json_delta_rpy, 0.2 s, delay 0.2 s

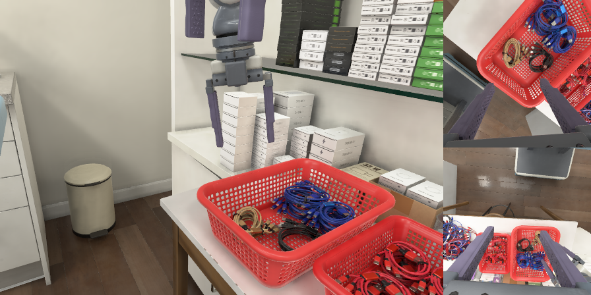R 564 -230 402, 0 0 -100, 0 100 0, 80. L 724 -76 226, 15 -11 -98, 77 -61 18, 80. Camera 419 -463 392, 52 78 -36, 84 -54 5

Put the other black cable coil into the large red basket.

{}
